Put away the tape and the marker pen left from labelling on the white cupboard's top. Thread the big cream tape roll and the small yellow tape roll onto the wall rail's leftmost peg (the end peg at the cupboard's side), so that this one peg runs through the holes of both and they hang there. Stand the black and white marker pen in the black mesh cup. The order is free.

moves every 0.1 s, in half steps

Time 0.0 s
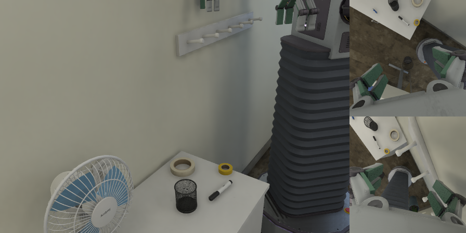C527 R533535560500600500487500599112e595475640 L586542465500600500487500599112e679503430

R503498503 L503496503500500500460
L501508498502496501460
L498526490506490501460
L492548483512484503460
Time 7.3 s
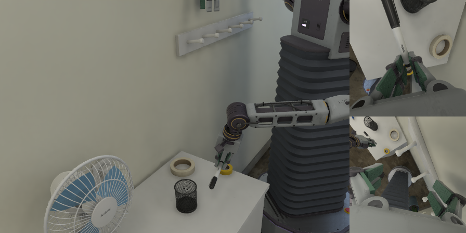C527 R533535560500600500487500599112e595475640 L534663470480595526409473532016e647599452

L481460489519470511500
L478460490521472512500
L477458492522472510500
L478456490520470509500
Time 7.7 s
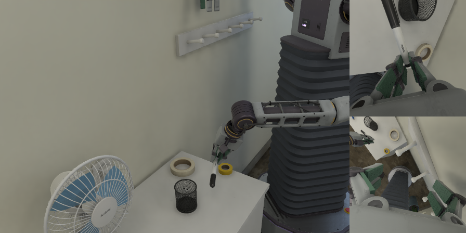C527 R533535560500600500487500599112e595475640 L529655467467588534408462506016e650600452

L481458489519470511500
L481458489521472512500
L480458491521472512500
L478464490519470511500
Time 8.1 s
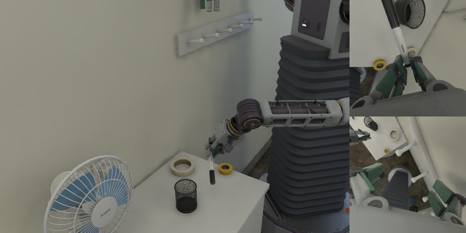C527 R533535560500600500487500599112e595475640 L524646464452579538412457479016e653602453

L475468491521470512500e505508509
L478472490521472512500e504510511
L479472488519472511500
L476474489519470511500
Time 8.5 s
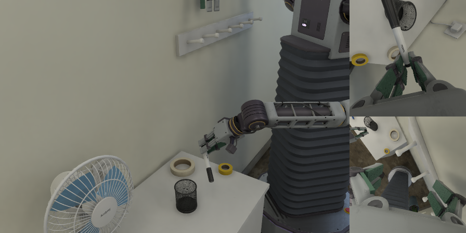C527 R533535560500600500487500599112e595475640 L519641461437568538424455453016e655605455

L474478489519470511500
L476480489521470512500
L477480488521470512500
L479484488519470511500
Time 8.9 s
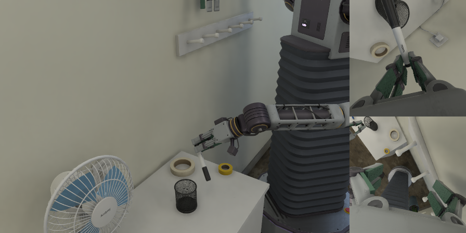C527 R533535560500600500487500599112e595475640 L513637458424557532441460430016e656609460

L477486488519470511500
L474488489521472512500
L474488489519472511500
L477490488519470511500
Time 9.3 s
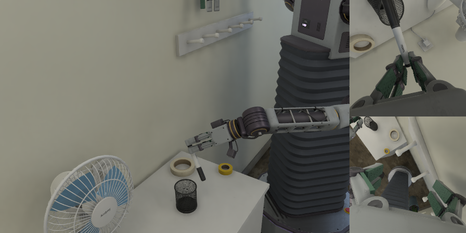C527 R533535560500600500487500599112e595475640 L507635455414546522461468414016e655613467

L478490486519470511500
L475492487519470511500
L473492488522470510500
L473496486522470510500
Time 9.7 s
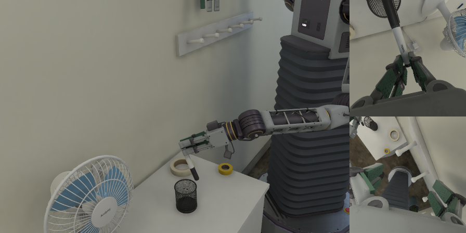C527 R533535560500600500487500599112e595475640 L501634451407536508484481403016e651616476

L474498484519470511500
L476496485517470510500
L479496488517472510500
L484496493515480507500
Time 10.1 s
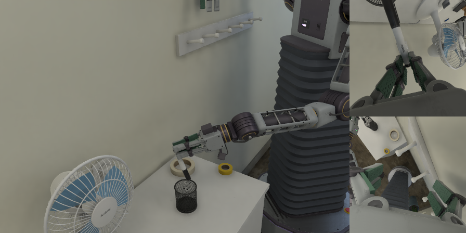C527 R533535560500600500487500599112e595475640 L495634447405529493506496400016e645619488

L489496495509486504500
hold
L501498503
hold
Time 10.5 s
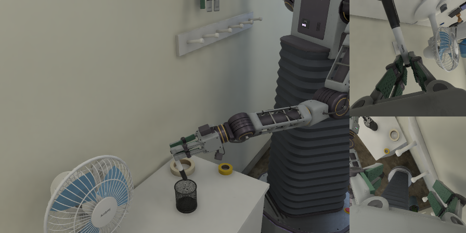C527 R533535560500600500487500599112e595475640 L493634446405528488513500401016e642619492

hold
L504516502e499496487
L506540501e504496477
L508560501501500503500e506496472
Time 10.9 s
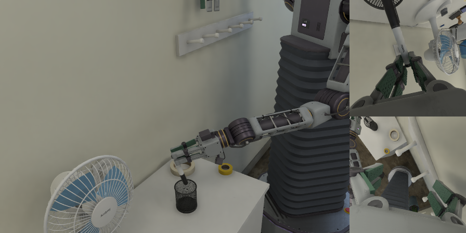C527 R533535560500600500487500599112e595475640 L494641446405527488513500401016e643618490

L509570504e505492465
L511570505e505488459
L511562505e502484452
L509544504e497482453
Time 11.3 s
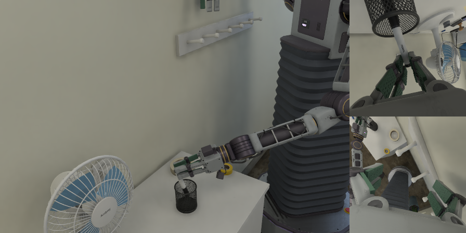C527 R533535559500600500487500599112e595475640 L495656447404527488513501401016e645617482

L505524504
L501514507
L502516505e487464437
L503516503e483454426
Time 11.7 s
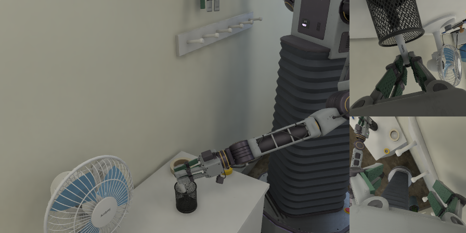C527 R533535560500600500487500599112e595475640 L495661447404526488513501401016e645612473

L511518496e483458440
L509508495e486472467
L504496502500500500523e487484485
hold
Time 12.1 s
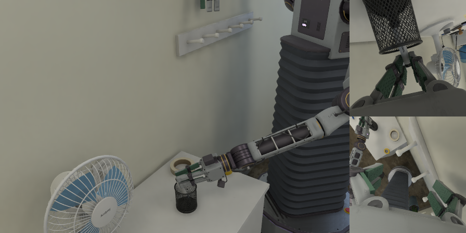C527 R533535559500600500487500599112e595475640 L496664446404526488513501401023e643606464

hold
L502494505
hold
hold
hold
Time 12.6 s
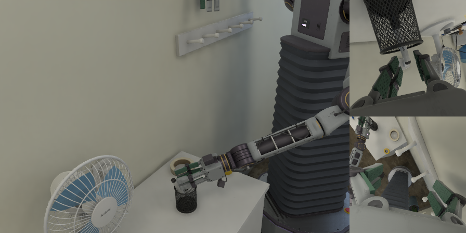C527 R533535560500600500487500599112e595475640 L496664447404527488513501401039e643606464

hold
L505492504
L504490506
L504492506
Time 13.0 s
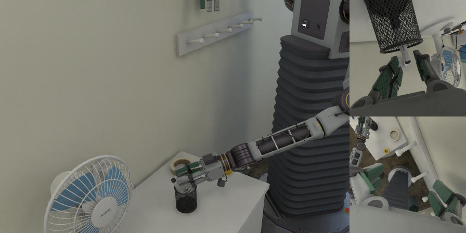C527 R533535560500600500487500599112e595475640 L496664447404527488513501401039e643607464

hold
hold
L511490505499502497500
L517486506499506497500e515504496
L518482508499508497500e511490474
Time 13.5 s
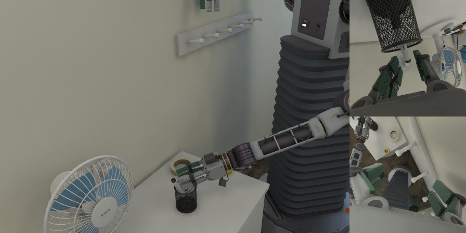C527 R533536560500600500487500599112e595475640 L498663447405528490511501401039e646608464

L518478504497506497500e508478462
L518478508498508495500e506466452
L524474511497510492500
L528474510497512492500
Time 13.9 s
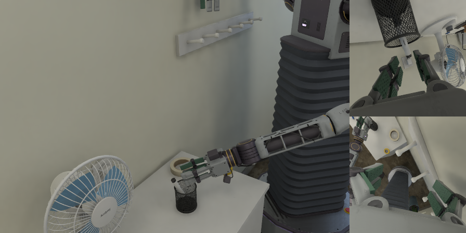C527 R533535560500600500487500599112e595475640 L501660448405531495505498400039e649599452

L528476510497512492500
L527476514498514490517
L520474520493512490500
L511478529491508491500
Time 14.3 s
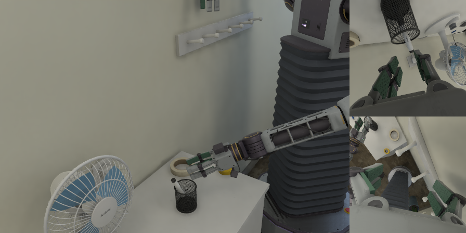C527 R533535560500600500487500599112e595475640 L507655451407538502496495400047e650586440

L507482534489506491500
L505482533487506490500
L506484531489506491500
L505488524492504494500
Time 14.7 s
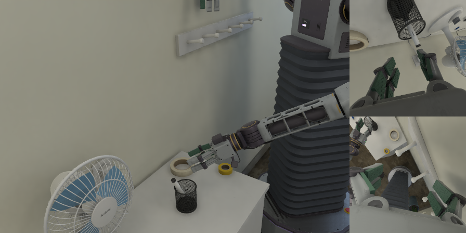C527 R533535560500600500487500599112e595475640 L508653457410544502492487401056e644574436

L502490521493502497500
L501492518493502497500
L501492518494502495500
L501492518494502495500
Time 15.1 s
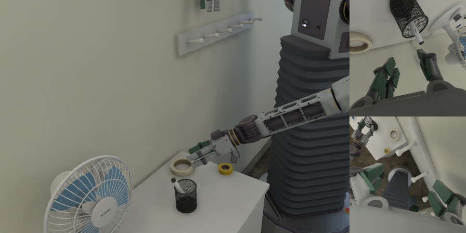C527 R533535559500600500487500599112e595475640 L508652461412547501489481402056e641571435

L499492522495502496500e474480504
L499494522495502498500e465470504
L500492520493502497500e460464506
L502494521494502495500e455454508
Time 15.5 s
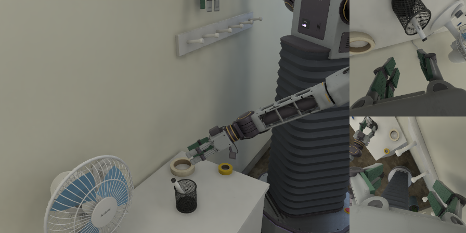C527 R533536560500600500487500599112e595475640 L508651465413549500487477403056e636565435

L501490518495502496500e451450511
L500496520495502496500e446450517
L500498524495502496500e440448526
L501494513495500496500e444442527
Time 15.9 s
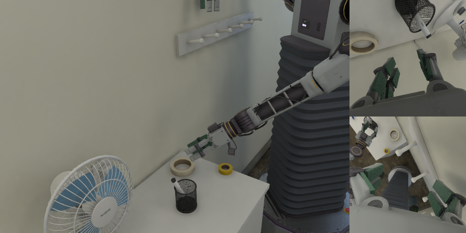C527 R533535560500600500487500599112e595475640 L508651470414552500485474405056e625553438

L502496514495500496500e443442534
L503500519496502494500e437448544
L501496513495502496500e442446546
L501494503495500498500e464466532
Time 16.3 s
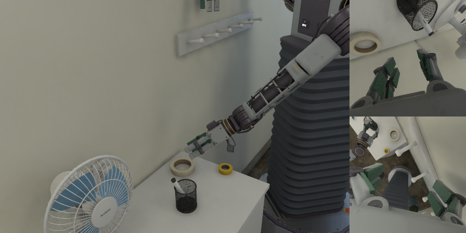C527 R533536560500600500487500599112e595475640 L508651472416554499483472406056e614540446

L501494503e481488518
Le489500510
hold
hold
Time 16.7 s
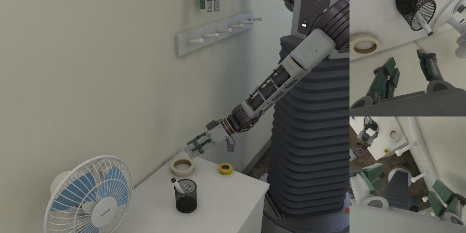C527 R533536560500600500487500599112e596475640 L507650472416555498483471406056e612538447

hold
hold
hold
hold
L502498501
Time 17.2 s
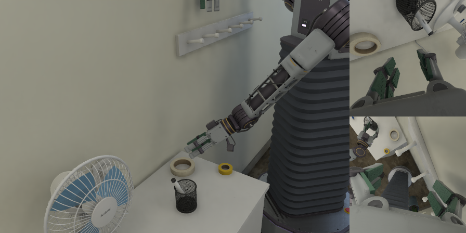C527 R533535560500600500487500599112e596475640 L507650472416555498483471406056e612538447

L502500501
hold
hold
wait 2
L501496507501502498500
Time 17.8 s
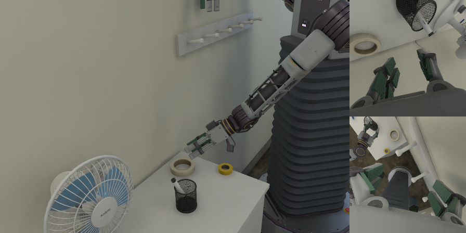C527 R533535560500600500487500599112e596475640 L507651472416555498483471406056e612539447

L496496518503506499500
L490496528503508499500
L487496538504512500500
L484496550505516498500
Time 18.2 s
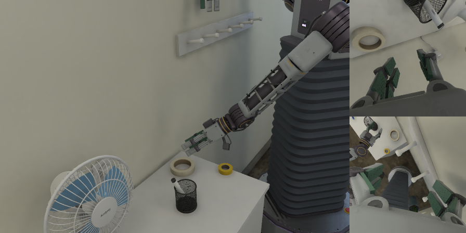C527 R533535560500600500487500599112e596475640 L504651479417556506475474407056e611540448

L484498556506518496500
L481498566508520497500
L483500571506522496500
L487502573505526494500
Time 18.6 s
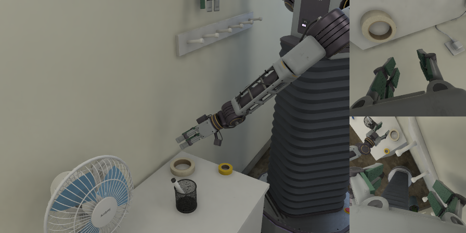C527 R533535560500600500487500599112e596475640 L500652494422558522460479411056e609544450

L489502574506526492500e487532518
L490504570504524491500e486530522
L494506567502524490500e492538518
L499512561499524487500
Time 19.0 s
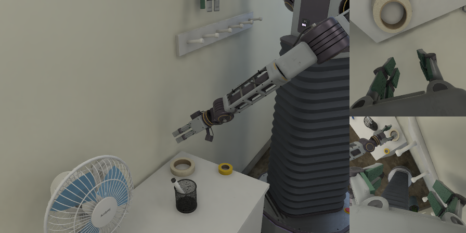C527 R533536560500600500487500599112e595475640 L498655508432563538442486420056e607550454

L501514551498522486500
L505516544495520487500e495546520
L508520532494516484500e501550518
L510524522490514483500e496548523
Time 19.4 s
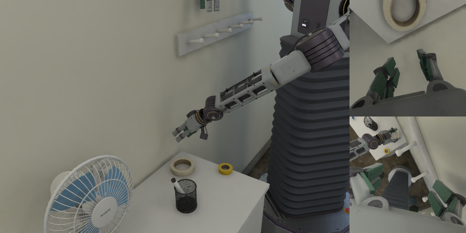C527 R533535560500600500487500599112e596475640 L498659516446572544430491429056e606558458

L512526512490512483500e496544524
L513526501488508482500e498542523
L514528493488506482500e501540522
L516528488488502484500e499538522
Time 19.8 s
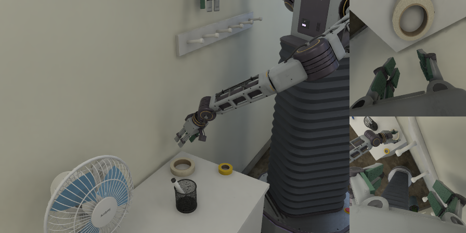C527 R533536560500600500487500599112e596475640 L501667516460582540425495434056e606566462

L519528482486500483500e498536523
L519526478486500483500e498530523
L519524478489498484500e499526522
L518520480490496487500e500524520
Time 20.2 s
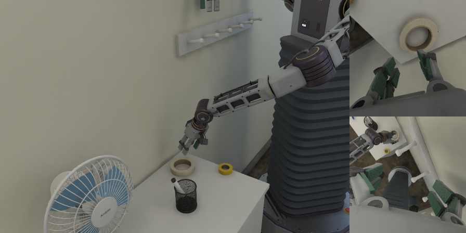C527 R533535560500600500487500599112e596475640 L505673510471590532425499434056e606572464

L518516480490496489500e499520517
L516514483492498490500e498518519
L513510486493498492500e497516516
L510504493495498496500
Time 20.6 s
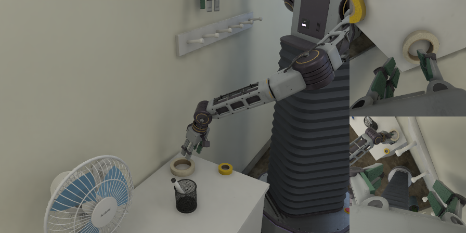C527 R533536560500600500487500599112e595475640 L507676506477594526426500432056e607575466

L506502496
hold
hold
L499510508
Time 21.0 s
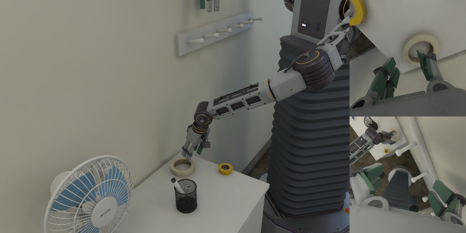C527 R533535560500600500487500599112e596475640 L507677506477594526426500432056e607575466

L492526512
L492538514
L492542512
L494538513
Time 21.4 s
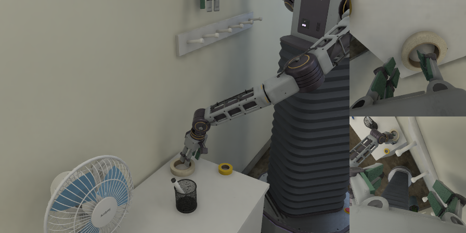C527 R533535560500600500487500599112e596475640 L505687508477594526426501432056e605581475

L496526509
L498510504
hold
hold
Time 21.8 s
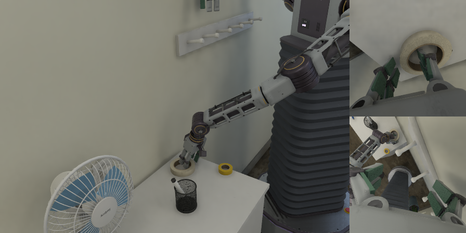C527 R533535560500600500487500599112e596475640 L504690509477594526426501432056e604584481

L504496502498500499460
L504496502498500499460
L505494504500500500460
L504494502500500500462
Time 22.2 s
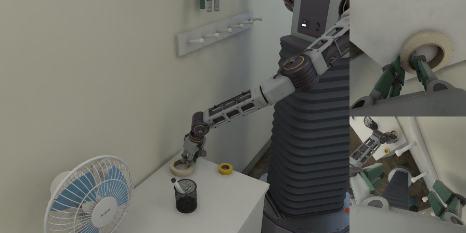C527 R533535560500600500487500599112e596475640 L504690509477594526426501432027e604584482

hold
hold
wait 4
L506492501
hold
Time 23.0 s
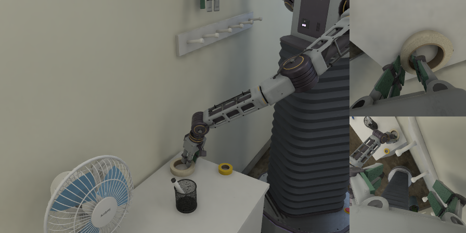C527 R533535560500600500487500599112e596475640 L504690509478594526426501432027e604583481

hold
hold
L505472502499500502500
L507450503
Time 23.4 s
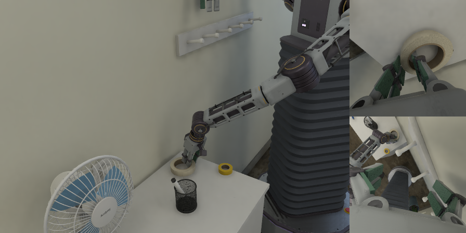C527 R533536560500600500487500599112e596475640 L504688509477594525426500432027e604582479

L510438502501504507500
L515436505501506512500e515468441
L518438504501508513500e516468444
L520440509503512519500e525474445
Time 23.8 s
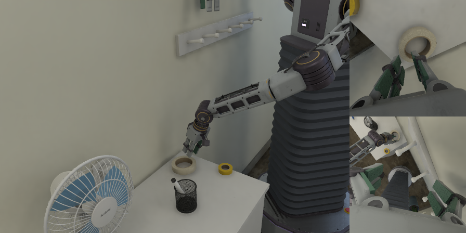C527 R533535560500600500487500599112e596475640 L507675510471592526424494435028e608575464

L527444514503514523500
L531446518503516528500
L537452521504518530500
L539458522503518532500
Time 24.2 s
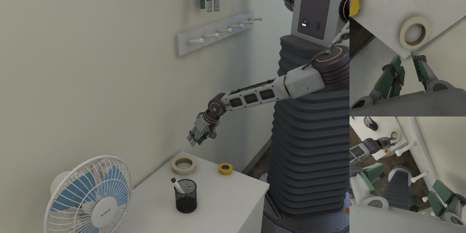C527 R533535560500600500487500599112e595475640 L513664513456584533420479444028e618570450

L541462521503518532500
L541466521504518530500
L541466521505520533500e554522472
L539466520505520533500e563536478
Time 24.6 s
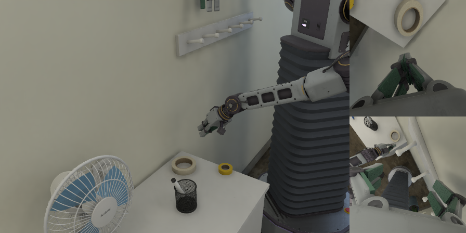C527 R533535560500600500487500599112e595475640 L521656517442570542420461455000e630571442

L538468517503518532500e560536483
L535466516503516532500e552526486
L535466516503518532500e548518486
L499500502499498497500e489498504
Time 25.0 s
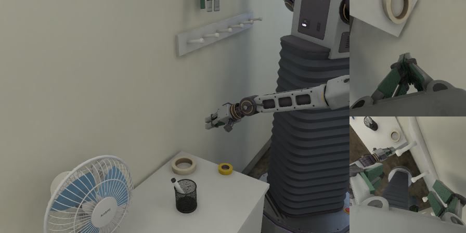C527 R533535560500600500487500599112e595475640 L529648520434554552426443465000e643577437

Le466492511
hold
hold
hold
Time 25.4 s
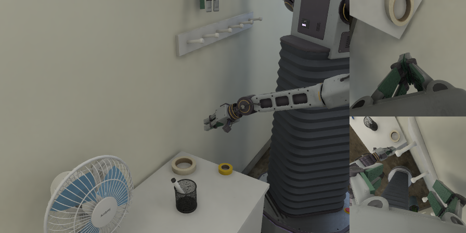C527 R533536560500600500487500599112e595475640 L526651520435559548424448462000e640576439

R523480504e497504507 L499498497496500494540
R536462507e495506522 L492500494490502487540
R546452514e495506531 L484498491484502482540
R554448517e504500530 L483500490481502478540
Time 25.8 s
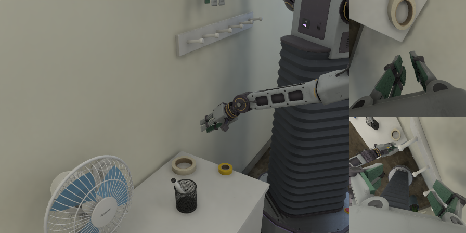C527 R540529560499600500487500599112e596475646 L524651518441568544419452466032e634572439

R559444515e516488523 L483500490479504478524
R560442514e524482515 L483500488479504478500
R560444514e525482513 L482498486480502476500
R557450515e522486514 L482498487480502476500
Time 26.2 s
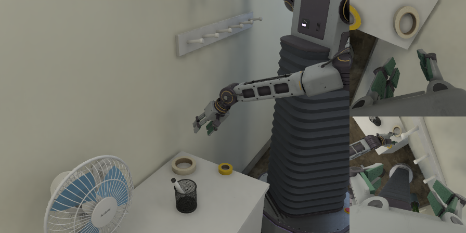C527 R552517563499600500487500599112e602471652 L520652514456583535411463474056e625568443

R545456512e517488510 L480496491482502477500
R533466508 L480496491480502476500
R519482506 L481498489479504478500
L482498487479504478500
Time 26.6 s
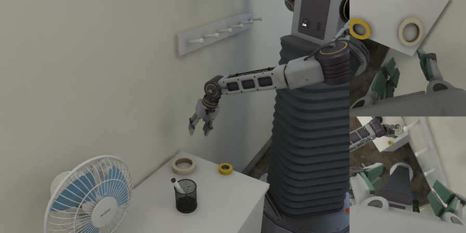C527 R559510565499600500487500599112e605468654 L515652512472593523405476481056e614565451

L482498486479502478500
L482496487479502478500
L482498486479502478500
L483496488481502478500
